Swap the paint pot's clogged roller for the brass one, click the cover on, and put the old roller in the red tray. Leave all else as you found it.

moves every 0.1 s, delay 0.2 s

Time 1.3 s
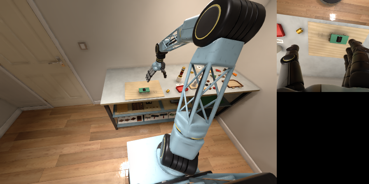C548 R545643427500600501401500483153t500408676i530590678m500590678r470590678e559516328

hold
Ri500503499r500503499
Ri500513494r500513494
Ri500520490r500520490
Ri500528482r500528482
Ri500522485r500522485
Ri500515489r500515489
Ri500507494r500507494
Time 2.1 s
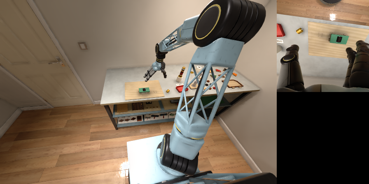C548 R545643427500600501401500483153t500407676i530614666m500590678r470614666e559516328

hold
hold
R496504500t500504500m500497500
R488511499t500507500m500493500
R478521499500501500500t500510500m500490500
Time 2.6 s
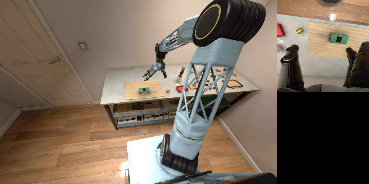C548 R545643427500600501401500483153t500407676i530621660m500590678r470621660e559516328

R468529498500502501500t500510500m500490500
R462534498500503501500t500507502i500502498m500489503r500502498
R462536497t500497499i500504496m500501499r500504496
R464537498500502501500t500499499i500504496m500500499r500504496
R467538499500503501500t500501499m500501498
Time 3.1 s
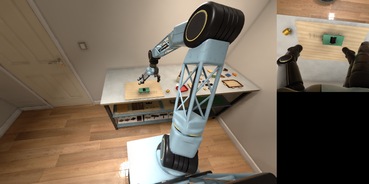C548 R530657426499600500401499486133t500419677i530620661m500576680r470620661e556520335

R475534500t500504500m500500499
R484527500t500513502i500502498m500482502r500502498
R494516500t500501500i500505496m500499500r500505496
R498507500501500501500t500505501i500504497m500492502r500504497
Rt500496499i500505496m500509499r500505496
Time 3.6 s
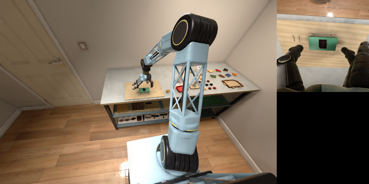C548 R517674426499600500401499489122t500424677i530619662m500569679r470619662e549527346

Ri500503497r500503497
Ri500502498r500502498
R500504500t500499499i500502498m500503499r500502498
R499511500
R499516500
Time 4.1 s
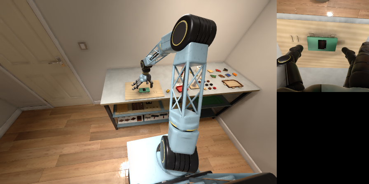C548 R516675426498600500401498489131t500421676i530622659m500576679r470622659e549528347

R499517500
R500514500
R500511500
R500507500i500503497
Rr500503497
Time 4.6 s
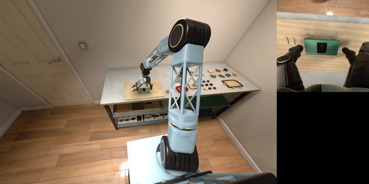C548 R516683426498600500401498489132t500421676i530622659m500577678r470622659e549531351

hold
hold
Rt500502500i500503497m500498500r500503498
Rt500506500m500495500
Rt500509500m500492500
Rt500510500i500503497m500490500
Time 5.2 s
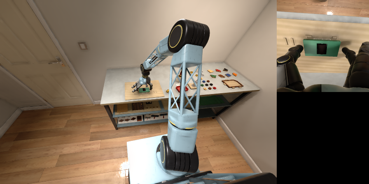C548 R516684426498600500401498489130t500422676i530622660m500576678r470623659e548532352

Rt500504500m500495500
Rt500500501i500502498m500496501r500499501
Rt500505502i500499500m500490502r500494505
Rt500512502i500496503m500480501r500493506
Rt500513502i500494505m500481501r500492506
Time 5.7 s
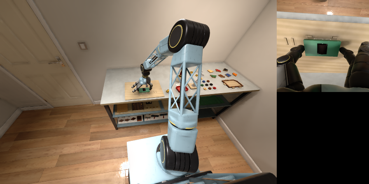C548 R516684426498600500401498489116t500427676i530620661m500566679r470624657e548532352

Rt500518501i500495504m500478499r500492506
R500499500i500496503m500477499r500492506
R500495500r500492505
R500489501i500497502r500492505
R499480506r500492505
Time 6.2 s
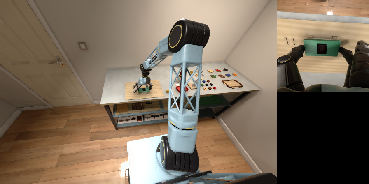C548 R516684426498600500401498489111t500429677i530611668m500563679r470612667e548532352

R498476515r500492505
R497482532i500499500r500492505
R495494544i500498501m500476499r500492504
R495513545i500497502
R496527537i500495503
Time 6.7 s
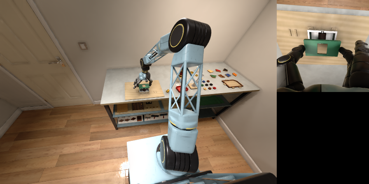C548 R515674436498600501401498489111t500429677i530607670m500564679r470600674e549531351

R498533521i500496502r500498501
R499532507
R499524500i500498501m500475499
R499514500t500516501i500497501r500499500
R500507500
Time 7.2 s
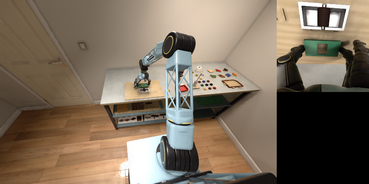C548 R514688449498600500401498489111t500430676i530602673m500564679r470595676e547546365

Ri500497501m500476499
Ri500496502
hold
Rt500512501m500483500
R500501500t500503500i500501499m500495500
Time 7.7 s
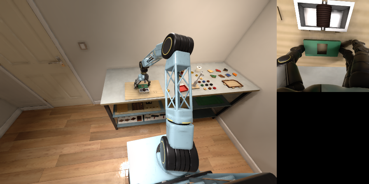C548 R514691449498600500401498489111t500429676i530597675m500564679r470594676e547547367

Rt500499500i500503499m500501500
R500501500
Rt500499500
Rt500499500m500500501
Rt500496501m500503500
Rt500491501i500509494m500508500r500511494
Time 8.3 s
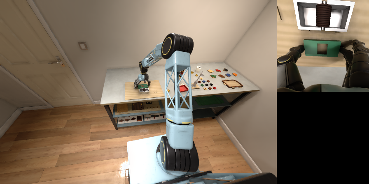C548 R514691449498600500401498489115t500428676i530599675m500566678r470594676e547547367

Rt500487500i500517489m500511499r500520489
Rt500487499i500519487r500520489
R500497500t500497499i500518486m500498499r500521485
R500484501t500507500m500491500
R500472501t500511500m500488500
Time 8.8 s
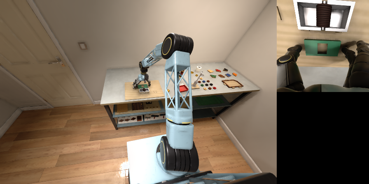C548 R514691449498600500401498489137t500416676i530613666m500576678r470611667e547548367

R501469498t500509500i500503498m500488500
R502473495t500508499m500489500
R501480492t500508500m500489500
R500485490t500509500m500489500
R500489487t500509500m500488500
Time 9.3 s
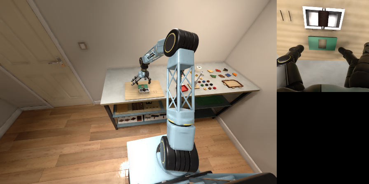C548 R514680448498600501401498489113t500425676i530625656m500561678r470624657e548541361

R502491486t500510500m500488500
R502495484t500510500m500488500
R502497484t500510500m500488500
R502499483t500510500m500488500
R502500482t500510500m500488500
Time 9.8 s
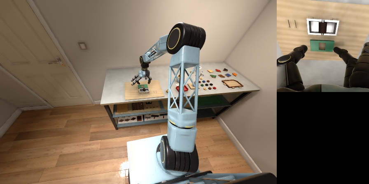C548 R514674441498600501401498489084t500437676i530625657m500544678r470624657e548535355

R502501483t500510500m500495500
R502502484t500510500m500495500
R502504484t500511500
R502506485t500512500m500498500
R501510488t500512500
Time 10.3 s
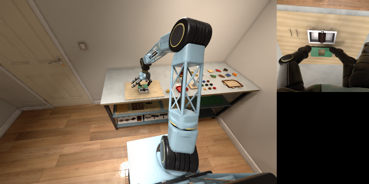C548 R515674432498600501401498489057t500451676i530625657m500531678r470624657e549530350

R501513491t500504500m500499500
R501516496t500503499i500498502m500493499r500498502
R501517498t500502499i500499500m500500501r500501500
R500516500t500506499m500501500
R500513500t500505500i500500499
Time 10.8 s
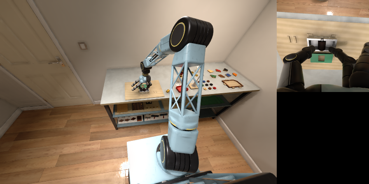C548 R516680427498600500401498489042t500463676i530625657m500528678r470624657e549530350

R500508500
Rt500502499i500504497m500493498r500498502
R500500500t500501500i500505496m500501500r500499500
hold
Ri500503497m500501501
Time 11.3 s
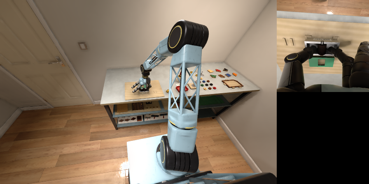C548 R516685427498600500401498489036t500468675i530620661m500527677r470625657e548533353

Rt500504501m500495501
Rt500508501m500491501
Rt500511500i500502498m500494500
Rt500499500m500495500
Rt500504498m500493497r500505496
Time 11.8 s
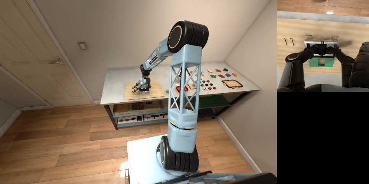C548 R516685427498600500401498489029t500471676i530622659m500523678r470619662e548533353

Rt500510496i500499500m500483493r500502498
Rt500518493i500495504m500475489r500497502
R500498500t500519493i500493506m500475489r500493505
R500490500i500494505r500493505
R503480500i500495503m500475489r500497502
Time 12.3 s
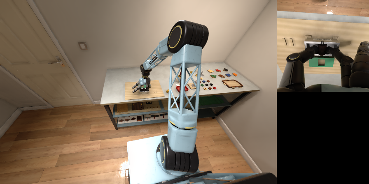C548 R516686427498600500401498489024t500473676i530617663m500520678r470618663e548533353

R512471500i500496503r500499500
R523468501i500498501
R538476504
R551488506
R558497507i500497502r500505497
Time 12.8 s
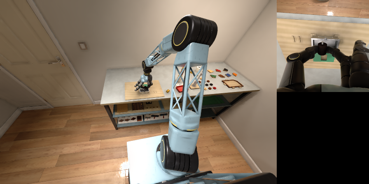C548 R521675427498600501401498489023t500473676i530608671m500520678r470604673e552528347

R558498507i500494503
R557498507
R557499508
R557499507i500495502
R557499506i500495503
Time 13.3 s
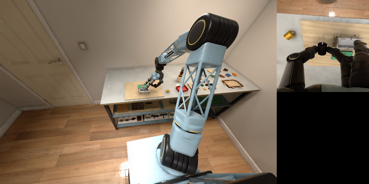C548 R550672430497600500401497489023t500473676i530603673m500520678r470607671e565528344

R557499505i500494503
R557500505
R556500505
R555499505
R555499506
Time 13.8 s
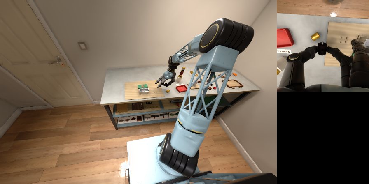C548 R580672433497600500401497489023t500473676i530596676m500520678r470608671e579531343

R556498507
R556499507
R555503506
R552511506
R546518505
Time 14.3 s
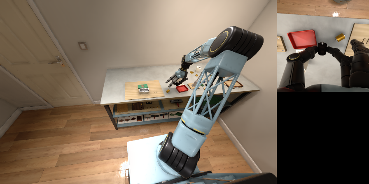C548 R610672436497600500401497489023t500473676i530596676m500520678r470608670e593537343

R530523504
R514522502
R503513501
hold
R499498500
